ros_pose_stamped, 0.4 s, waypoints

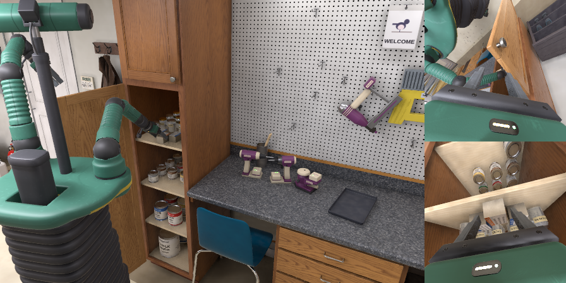R 789 -145 1208, 68 -23 -70, 32 95 0, 81. L 427 259 1635, 18 -54 -82, 95 30 1, 57. Base. Camera -1032 -892 1989, 90 20 -39, 21 -98 -2
right_pose: {position: {x: 0.7892, y: -0.1449, z: 1.2075}, orientation: {x: 0.149, y: 0.909, z: -0.065, w: 0.385}}
right_gripper: {position: 0.0811}
left_pose: {position: {x: 0.4266, y: 0.2594, z: 1.6352}, orientation: {x: 0.566, y: 0.768, z: -0.175, w: 0.243}}
left_gripper: {position: 0.0574}
base: {forward: 0.0000, left: 0.0000, turn_left: 0.000}

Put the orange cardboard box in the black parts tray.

right_pose: {position: {x: 0.8056, y: -0.1518, z: 1.1925}, orientation: {x: 0.145, y: 0.911, z: -0.063, w: 0.382}}
left_pose: {position: {x: 0.4266, y: 0.2593, z: 1.6351}, orientation: {x: 0.566, y: 0.768, z: -0.175, w: 0.243}}
base: {forward: -0.0001, left: -0.0005, turn_left: 0.001}
